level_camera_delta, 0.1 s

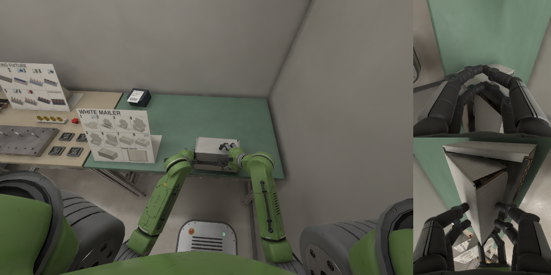R 84 656 340, -38 75 55, -7 57 -82, 46, tips 18 -30 146, 18 32 147, -18 31 146, -18 -31 147. L -85 693 348, 5 82 57, 6 -58 81, 0, tips 18 6 146, 18 -4 146, -18 0 144, -18 8 148. Base. Head 4 56. Camera 1645, 0 83 56, 100 0 0

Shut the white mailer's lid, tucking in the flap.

R500512496512501499485t500504500i500494500r500500500 L499507501499500501501t500476485i500535473m500532477r500459471 B500500500 E500500
